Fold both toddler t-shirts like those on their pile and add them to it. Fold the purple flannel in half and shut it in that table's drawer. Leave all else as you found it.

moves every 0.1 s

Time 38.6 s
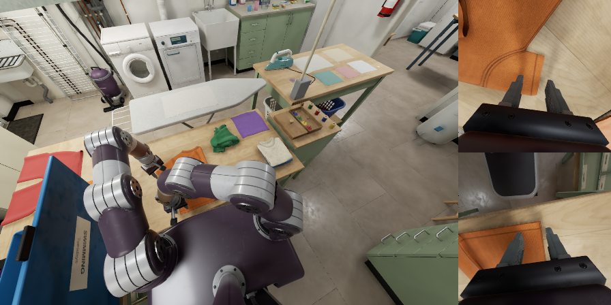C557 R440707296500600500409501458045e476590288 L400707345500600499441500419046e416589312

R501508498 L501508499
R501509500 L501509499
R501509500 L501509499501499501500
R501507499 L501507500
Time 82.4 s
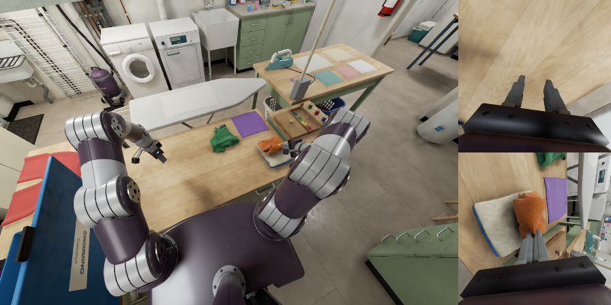C557 R577678380470570565471428563005e575576318 L409680355505600508418500557040e423570307

hold
hold
hold
R500500497501500501500
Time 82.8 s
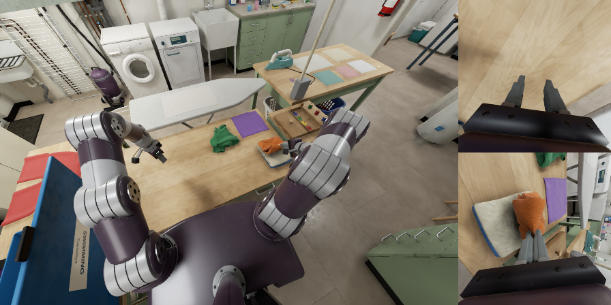C557 R576678380469569565471428563005e575576318 L409680355505600508418500557040e423570307

R501503495e506503502 Le500501500
R502506493502500501500
R503509492
R504511490
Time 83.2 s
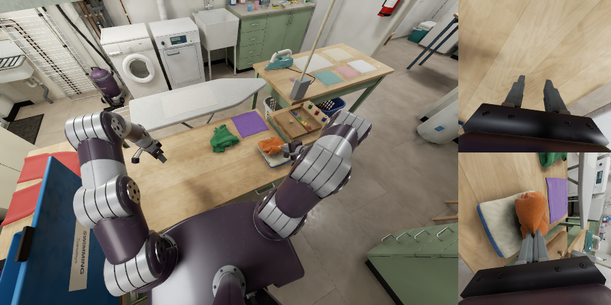C557 R577681377468568566471427562005e578578318 L408679355505600508418500557040e423570307

R504512489501500500500
R504512490
R503512491502500500500
R502512493
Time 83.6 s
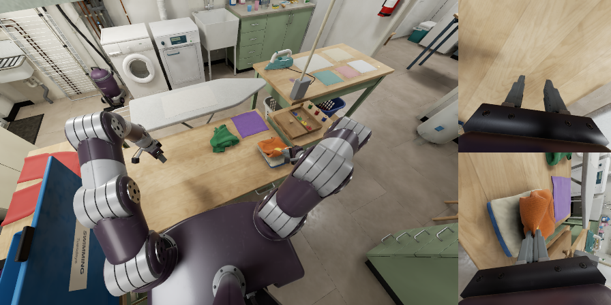C557 R579687374468567567471426560005e581583317 L409679355505600508418500557040e423571307

R502512494501501501500
R502512495501501501500
R501513495
R501512495502500500500
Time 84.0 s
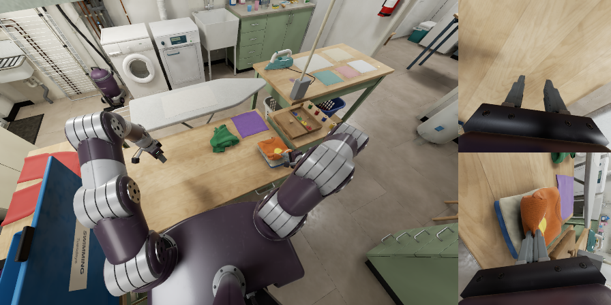C557 R580693372468566568472425560005e583588317 L408679355505600508418500557040e423571307

R501511496
R500508497
R500505497501500501500
hold
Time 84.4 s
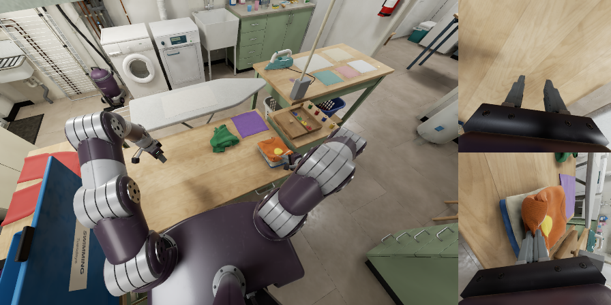C557 R580696371467564569473424558005e585592317 L409679355505600508418500557040e423571307

hold
hold
hold
R500499498503500501500
R500499496505500502500
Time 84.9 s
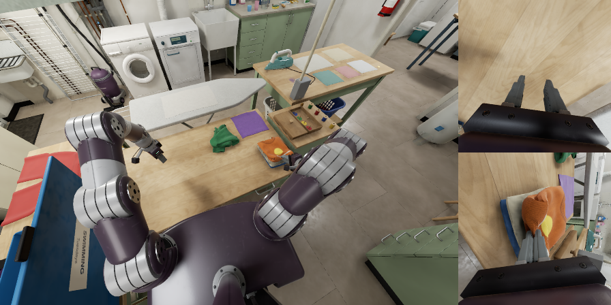C557 R581696371466563570473422557005e585593316 L409680355505600508418500557040e423571307

R501499495506500502500
R501499494505500502514
R501499495504500502509
R501498497502500501520
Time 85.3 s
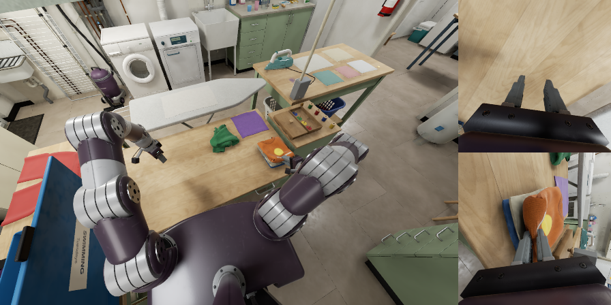C557 R581696369465557574476418552015e588596314 L408679355505600508418500557040e422571307

R501498498
R500499497
R501499494498500499500
R503498491496500498500
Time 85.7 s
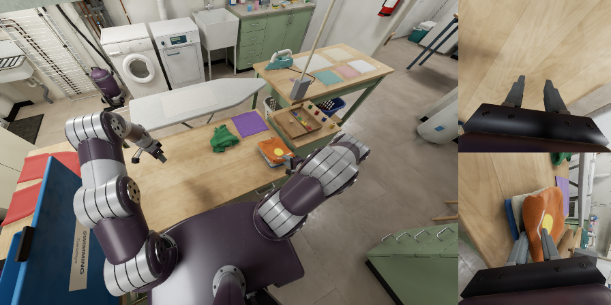C557 R582696367465559573475419553028e588596313 L408679355505600508418500557040e422571307

R505497489495500497500
R505498486494500498500
R506497485494500498500
R506497484494500497500
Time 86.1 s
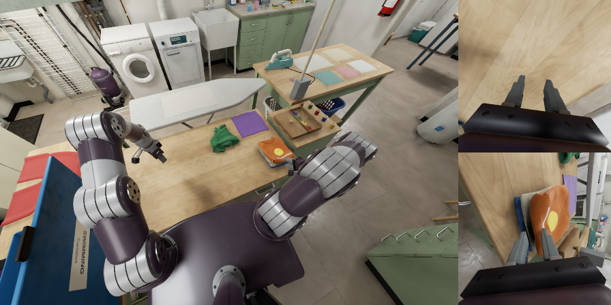C557 R585695362468566568472425560028e588591311 L408679355505600508418500557040e422571307

R506496485495500497500
R504496487494500497505
R501493490493500497500
R497490491492500497500
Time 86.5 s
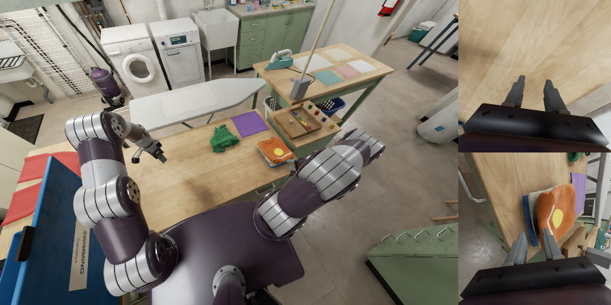C557 R586693357471573562469432566033e588586309 L408679355505600508418500557040e422571307

R494486490491500496500
R492483490491500496500
R490480490491500496500
R488479490491499496504
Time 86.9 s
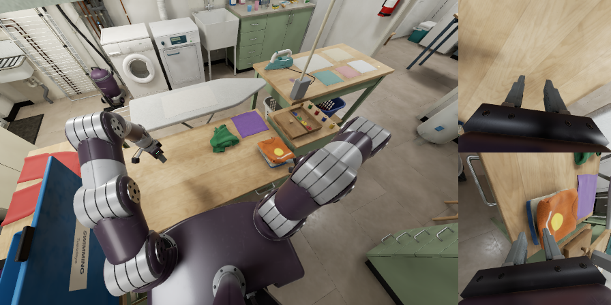C557 R583686354476582552466443574037e581575309 L408679355505600508418500557040e423571307

R488479491491499496500
R489481492491500497503
R492486494491500497500
R494491496492500497500
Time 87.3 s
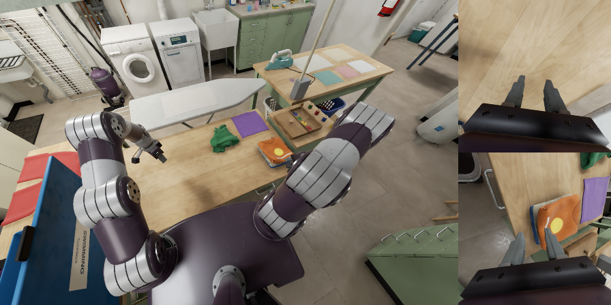C557 R579680351481589541463454581040e574564309 L409680355505600508418500557040e423571307

R497495498495499498500
hold
R500499499499500500500
hold
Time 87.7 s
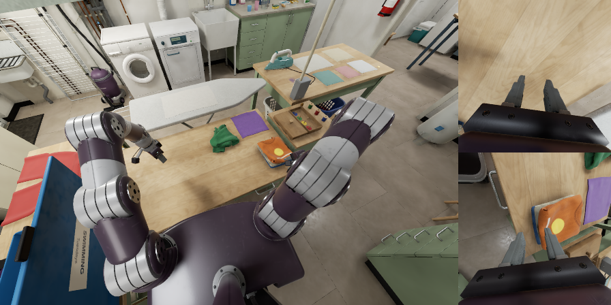C557 R579679351482591538462458582040e573562310 L408679355505600508418500557040e423571307

hold
R497500503497500499495
R495500509494500497490
R492500517492500496500
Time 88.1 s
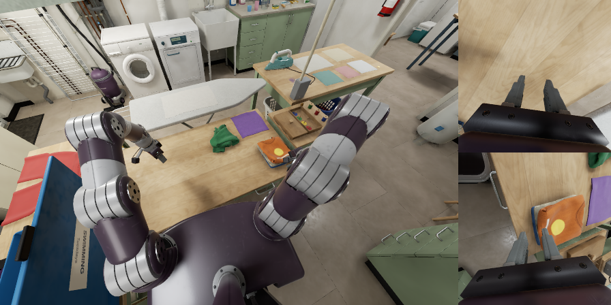C557 R578679353484593533461464585030e571561313 L408679355505600508418500557040e423571307

R490500522492500496495
R489500525492500496500
R489500524492500496495
R490500520492500497500
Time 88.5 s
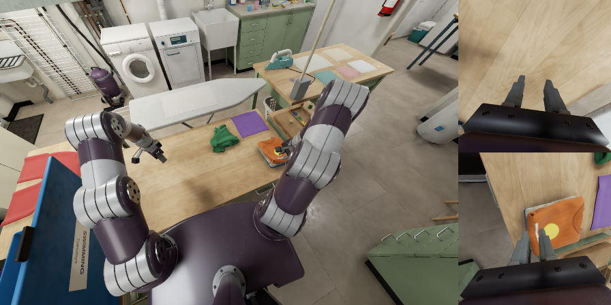C557 R573680363490597521459477588020e567560324 L409680355505600508418500557040e423570307

R492502515493500497500
R495506508494500497500
R497511503495500497500
R498515500495500497500
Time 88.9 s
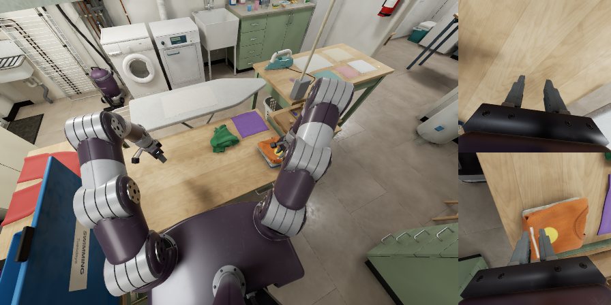C557 R571684367494599512458487590020e563563331 L409679355505600508418500557040e423570307

R498517500495500497500
R498517499
R498514498
R498513496
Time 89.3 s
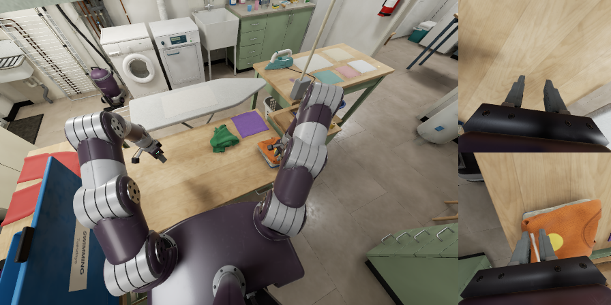C557 R570691366496600508457491590020e563569336 L409680355505600508418500557040e423570306

R498512495
R498512495
R498511495
R498509496
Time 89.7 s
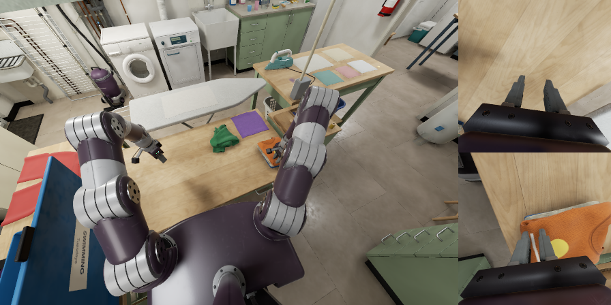C557 R570696365496600508457491590020e564573338 L409679355505600508418500557040e423570307

R498507496
R498505496
R498503496
R499499497
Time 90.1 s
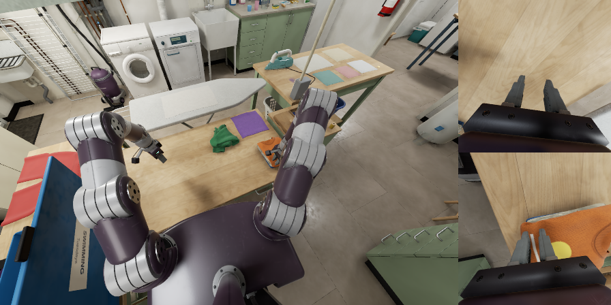C557 R569698364496600508457491590020e564575339 L409679355505600508418500557040e423570307

R499494499
R499489499
R499485499
R499483498
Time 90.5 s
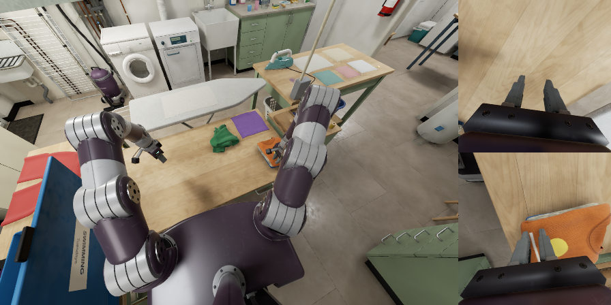C557 R569694364496600508457491590020e563571337 L409680355505600508418500557040e423570307

R498483498
R494482498500498500500
R489481498500495500500
R482479499500494499500
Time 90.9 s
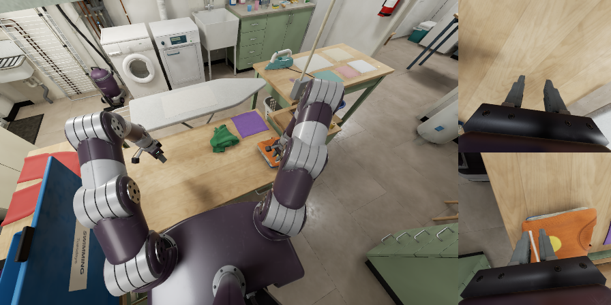C557 R566686363496600508454491588020e560565334 L409679355505600508418500557040e423570307

R476478499500494499500
R474479499500494500500
R475481499500494500500
R480486498500494500500
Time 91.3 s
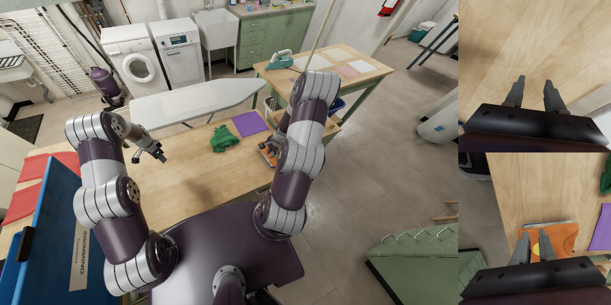C557 R556678363497600508446491584020e552558331 L409680355505600508418500557040e423570307

R486490499500495500500
R493495499
R498498499500499500500
hold
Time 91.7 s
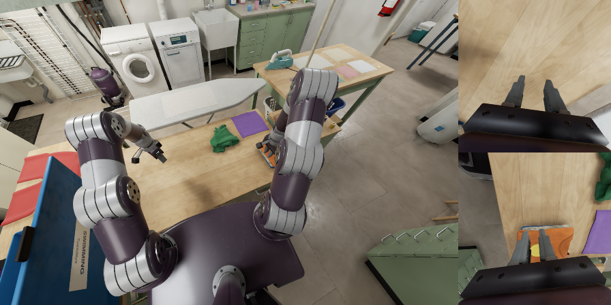C557 R553677363497600508443491582020e550556330 L409680355505600508418500557040e423570307

hold
hold
hold
L504499500501494499504
L510499502501489499500
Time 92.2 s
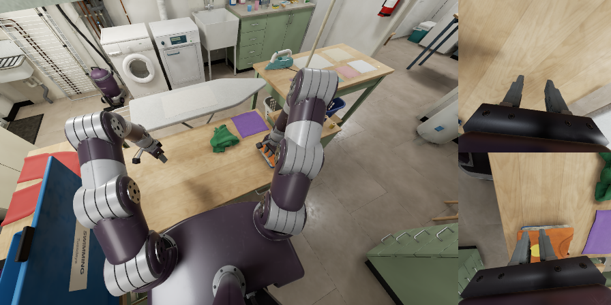C557 R553677363497600508443491582020e550556330 L410679355506599509415500553044e423570307

L519499504501486499500
R500499499 L525500507501486499500
L532500508501486499500
L536500510502486499500
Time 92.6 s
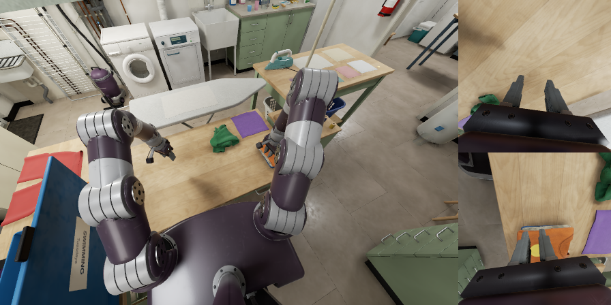C557 R553676363497600508443491582020e550556330 L421680359504599511406500534044e429570308

L541500511502486499500
L542500512502486499504
L542500513501486499500
L540500513501486498500
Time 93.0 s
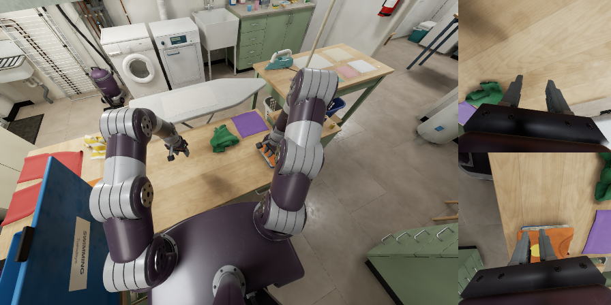C557 R553677363496600508443491582020e549556330 L438680364502599514401500514048e440570311

L538501512502486498500
L534502510502486499500
L530503509502488498500
L528504509502490498503
